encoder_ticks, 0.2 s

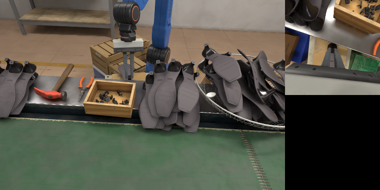R joints 67 -6 120 9 55 -37, 494 -518 101, 19 -13 -97, -57 -82 0, 14. Camera 1079 -984 633, -54 52 -66, 67 74 3
2814,1976,3414,2147,2677,1627,14

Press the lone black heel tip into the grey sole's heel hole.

2813,1977,3417,2147,2674,1627,27
